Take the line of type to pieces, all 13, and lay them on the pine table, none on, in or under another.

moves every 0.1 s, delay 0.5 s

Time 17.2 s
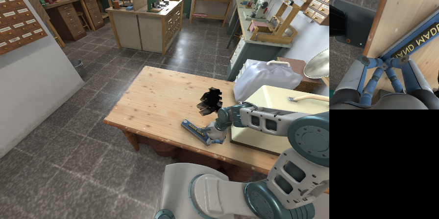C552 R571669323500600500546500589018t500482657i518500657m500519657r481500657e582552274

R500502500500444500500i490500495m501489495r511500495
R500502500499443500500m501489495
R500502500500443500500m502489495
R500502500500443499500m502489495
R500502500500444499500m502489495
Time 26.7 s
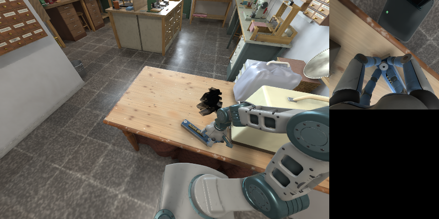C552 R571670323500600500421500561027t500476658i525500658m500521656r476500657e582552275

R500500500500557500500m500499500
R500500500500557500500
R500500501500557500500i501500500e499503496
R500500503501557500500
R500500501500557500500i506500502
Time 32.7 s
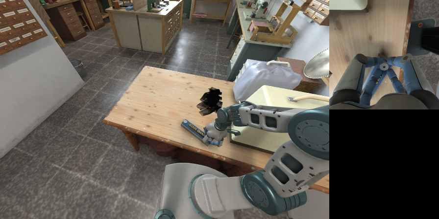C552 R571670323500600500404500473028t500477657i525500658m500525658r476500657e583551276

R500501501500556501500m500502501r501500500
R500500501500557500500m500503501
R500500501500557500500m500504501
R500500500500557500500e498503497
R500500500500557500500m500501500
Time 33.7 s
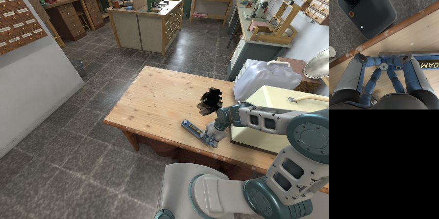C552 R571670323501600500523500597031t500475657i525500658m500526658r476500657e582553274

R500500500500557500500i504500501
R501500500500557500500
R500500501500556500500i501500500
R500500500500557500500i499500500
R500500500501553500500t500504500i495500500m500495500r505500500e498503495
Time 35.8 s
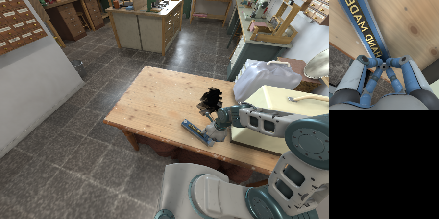C552 R571670323500600500598500481019t500481657i519500657m500519657r481500657e581554273

R500500501500443500500
R500499500500442500500
R500500500500442500500
R500500501500442500500
R500500501500442500500
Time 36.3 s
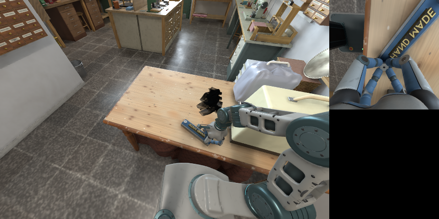C552 R571670323500600500565500576019t500481656i519500656m500519657r481500657e582553274

R500500501500442499500
R500500501500442499500e498502499
R500500501500443500500
R500499500500443500500
R500500501500442500500
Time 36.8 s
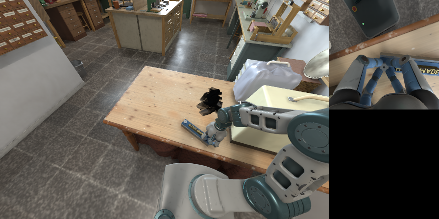C552 R571670323499600500467500594019t500481656i519500656m500519657r481500657e582552275

R500500501500442500500
R500500501500442500500
R500500500500442500500
R500500500501442500500
R500500500501443500500
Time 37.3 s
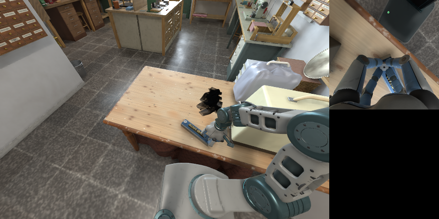C552 R571670323500600500402500519019t500481656i519500656m500519657r481500656e582552275

R499500500500443499500
R500500500500442499500
R500499500500454500500
R500498500500477500500
R500496500
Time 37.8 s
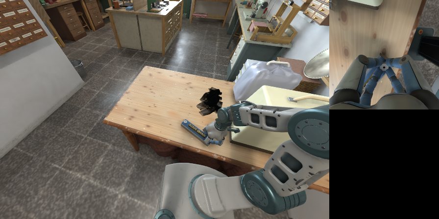C552 R571670323499600500435500424019t500481656i519500656m500519657r481500656e583551276

R500493500t500508497i489500495m500486493r512500494
R500489500t500506497i491500496m500489494r510500495
R500486500
R500488500
hold
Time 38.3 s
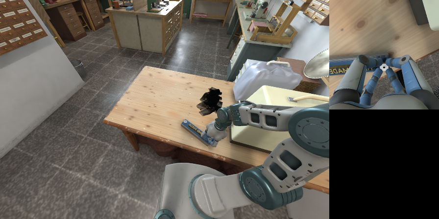C552 R571669323500600500492500400019t500481656i519500656m500519657r481500656e583550276

hold
hold
R504500512500516500500
R509500525500534500500
R514500539500547500500t500507497m500488494r511499495e501509527
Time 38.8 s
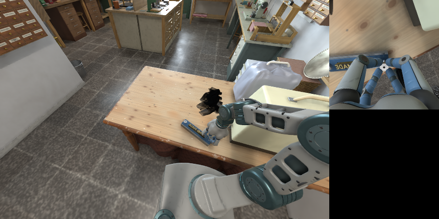C552 R571664323500600500491500400019t500481656i519500657m500519657r481500657e584549272

R518501547500553500500t500508496i488499494m500486493r513499494e502512533
R519506548500557500500t500509496i487499493m500484492r514499493e503514537
R517514544501557500500t500510496i486499493r515499493
R510524528501550500500r515499493
R504530512501541499500r515499493
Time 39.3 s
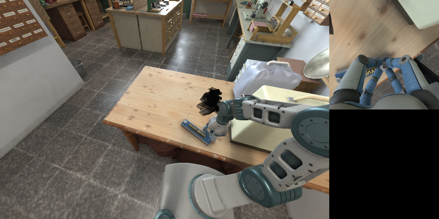C552 R574664332500600500452500412019t500481656i519500657m500519657r481500657e584551279

R501526502501525499500
R500519499
R500509499
R499503499t500508496i489499495m500486493r513499494
Rt500506497i492499496m500489495r510499495
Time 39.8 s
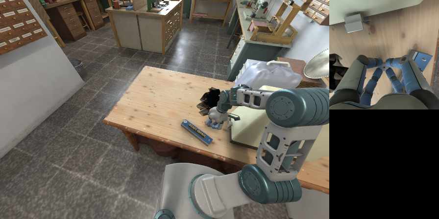C552 R581673350500600499401500486019t500481657i519500656m500519657r481500657e584559297

Rt500507497i491499496m500488495r511499495
Rt500508496i489499495m500486494r513499494
Rt500504498i494500497m500493497r507500497
Rt500501500i499500500m500501500r499500500
Rt500498500i502500500m500503500r498500500
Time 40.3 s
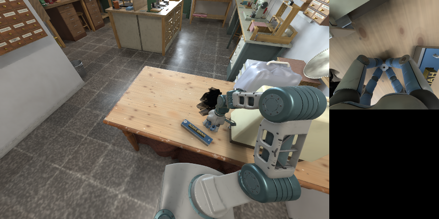C552 R581678350500600500400500494019t500481657i519500656m500519657r481500657e584560300

Rt500496500i504500500m500504500r496500500
R500498500t500495500i505500500m500504500r496500500
R500491500i504500500
R500483500m500503500
R500477499t500498500i502500500r498500500
R496474500500513500500m500502500
R490474502500535500500i502500501
R482479503500552501500m500501501
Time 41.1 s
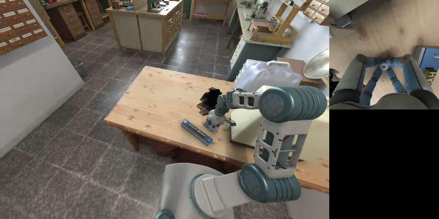C552 R581677350500600500400500494028t500476657i523500657m500523657r477500657e584560299

R474488504499558501500
R468495504499559500500
R466499505500559500500e487504508
R466500505500559500500
R467500504500559501500
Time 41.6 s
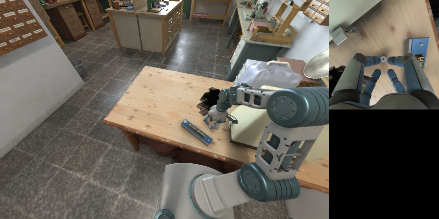C552 R578665350500600501404500526033t500474657i526500657m500526657r474500657e583555293

R466500505500559501500
R466500505500558501500
R468500504500558500500
R470501504500559500500
R474501504501559500500e489504506
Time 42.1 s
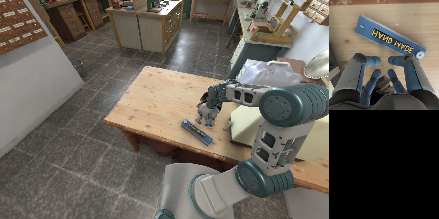C552 R561662352501600500476500597034t500474657i527500658m500526658r474500657e576555297

R477500503501559501500
R481501502500559501500
R484503502500559501500
R490504502500546500500
R496502500500523500500
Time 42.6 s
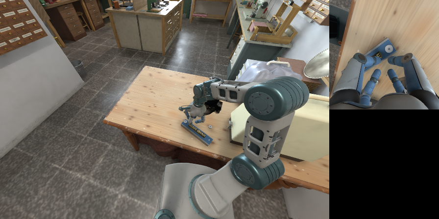C552 R545663354501600500573500568034t500474657i527500658m500526658r474500657e569556302

hold
hold
hold
R501507500i499500500
R501514500
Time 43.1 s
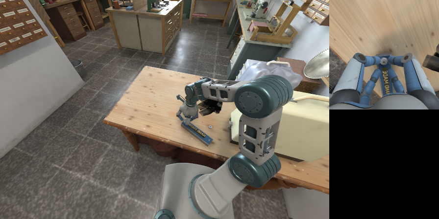C552 R537664356500600500598500481034t500474657i527500658m500526658r474500657e565557304

R500515500
R500511500t500505501i495500500m500494500r505500501
R500506500t500510501i495500500r509500501
Rt500504500i495500500m500494500r504500500
Rt500505500i495500500m500494500r506500500
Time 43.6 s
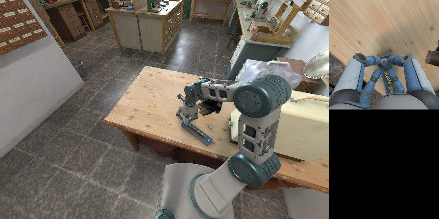C552 R537666356500600500598500480034t500474657i526500658m500526658r474500657e565558306

Rt500503499i499500499m500498499r503500499
Rt500506498i495500497m500495497r507500497
Rt500509496i490500495m500490495r512500494
Rt500510495i488500494m500487494r514500493
R501500501500488500500
